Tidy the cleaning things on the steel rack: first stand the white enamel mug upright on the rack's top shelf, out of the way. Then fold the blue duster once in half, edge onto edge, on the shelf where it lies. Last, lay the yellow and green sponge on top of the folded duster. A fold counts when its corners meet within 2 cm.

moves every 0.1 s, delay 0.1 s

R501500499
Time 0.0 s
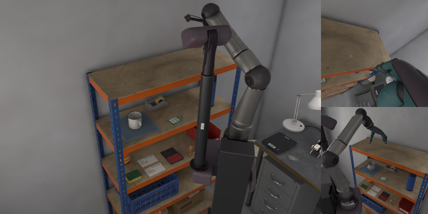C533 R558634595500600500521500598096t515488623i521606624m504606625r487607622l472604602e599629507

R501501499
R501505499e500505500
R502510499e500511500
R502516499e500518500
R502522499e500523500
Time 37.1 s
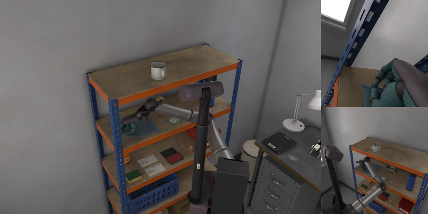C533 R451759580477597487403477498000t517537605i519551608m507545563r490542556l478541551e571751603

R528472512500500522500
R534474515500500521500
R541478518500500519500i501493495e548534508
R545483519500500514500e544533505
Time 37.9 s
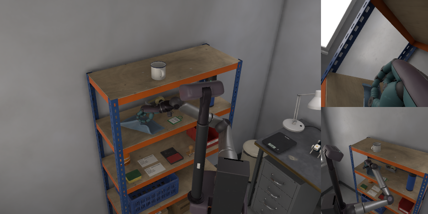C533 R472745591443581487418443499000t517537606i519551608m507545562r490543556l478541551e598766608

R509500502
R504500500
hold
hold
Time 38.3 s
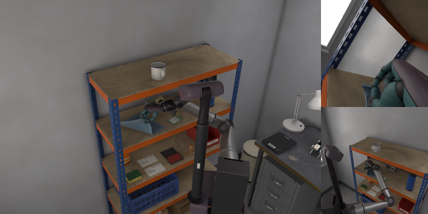C533 R476746593445582487417444499000t517537606i519551608m507545562r490543556l478541551e602767608

hold
hold
hold
hold
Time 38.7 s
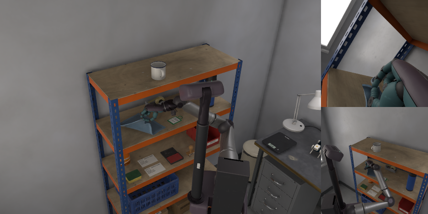C533 R476746593445582487417444499000t517537606i519551608m507545562r490543556l478541551e602767608

hold
hold
hold
hold
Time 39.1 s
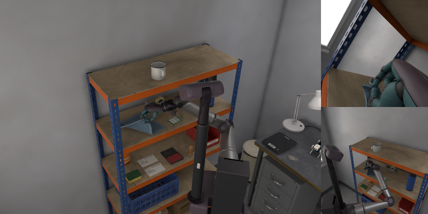C533 R476746593445582487417444499000t517537606i519551608m507545562r490543556l478541551e602767608

hold
hold
hold
R508502502500496499500
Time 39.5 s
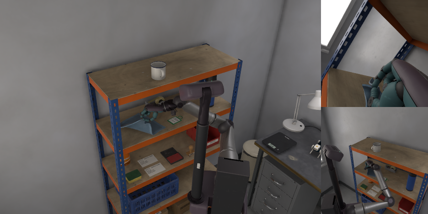C533 R476746593445582487417444499000t517537606i519551608m507545562r490543556l478541551e602767608

R516505505501492497500
R525509509501487495500
R531511511501483493500e498520501
R535513513501481492500e499515501
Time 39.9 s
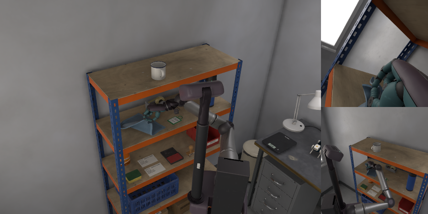C533 R482748595449584483415447491000t517537606i519551608m507545562r490543556l478541551e602770608

R536515513502480491500
R535519513503481490500
R532524512504483488500
R526530511505486485500
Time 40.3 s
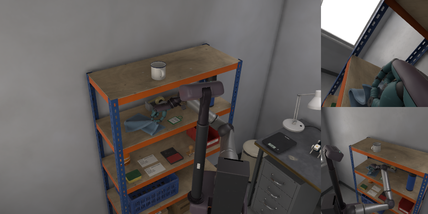C533 R493754600463590476415457471000t517537606i519551608m507545562r490543556l478541551e603774608

R520533509506489483500e499486500
R514530506506491485500
R509523504505493488500
R506514502504495492500
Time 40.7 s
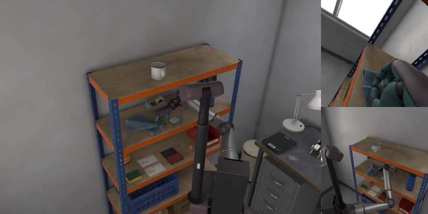C533 R500765603482596478413474458000t517537606i519551608m507545562r490543556l478541551e603771608

Rt501506497
R502502499
R501500499500500500500
hold
hold
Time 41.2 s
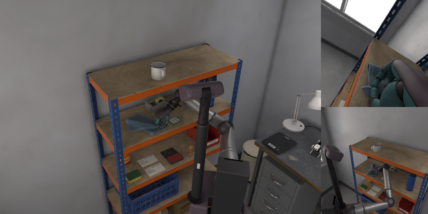C533 R501767604487597480414479454000t518537606i519551608m507545562r490543556l478541551e602769608

Rt500505497i501495496m500500501r500499501l500500501
Rt500499499i500503498m500500504r500497503l501498502
Rt500493500i499512500m500499509r500497505l501498505
Rt500491502i498514500m500499507r500498509l501498507
Rt500491502i498513501l500499506
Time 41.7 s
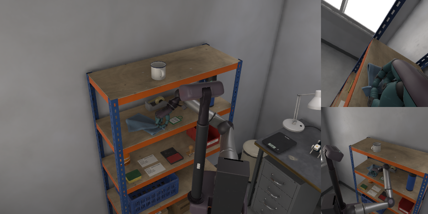C533 R501767604487597479414479454000t517536605i519555607m507544566r490541558l479540553e602769608

Rt500496500i499506500m499500504
Rl500500502
Rm500500503
R501496499
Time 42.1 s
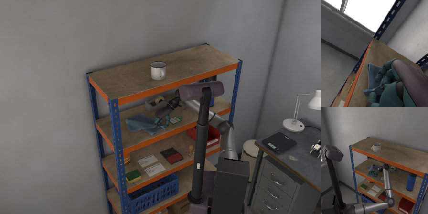C533 R501767604487597479414479454012t517528606i517567608m506544573r490540566l479539559e602770608

R502489500499500502500i500499500
R497483501499500505500
R485479501500501507500
R470481499502501509500e478495502
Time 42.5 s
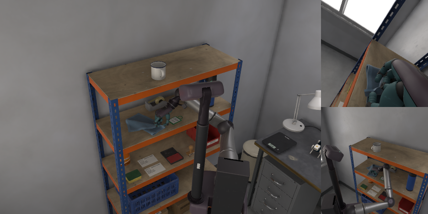C533 R501765605485597479414477455012t518528606i517566608m507544574r490540566l479539559e602769608

R457486497504501509500e470495502
R449492496506501508500e466494501
R446496496509501505500e462490499
R445499496511502501500e457484497
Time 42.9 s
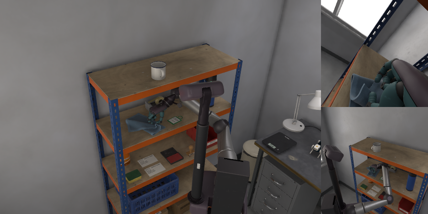C533 R489760605476595482416470455012t518528606i517566608m507544574r490540566l479539559e594767608

R446502496513502498500
R448504497513502495500
R454505497513501494500
R463504498512501494500
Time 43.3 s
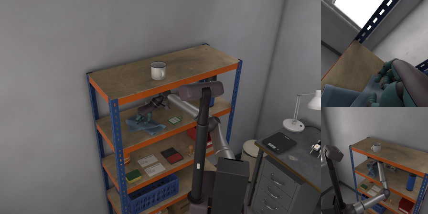C533 R470761604477597495415477453012t518528606i517566608m507544574r490540566l479539559e579760606

R474503498509501496500
R485501499
hold
R499499499501500500500
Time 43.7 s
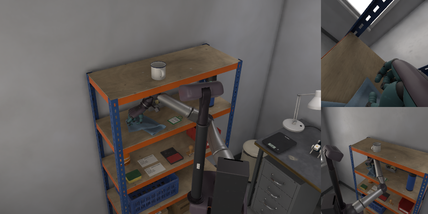C533 R460762604482598505414487451012t518528606i517566608m507544574r490540566l479539559e569754603

hold
hold
hold
R495503495502500496500e488499496
R490507491504500493500
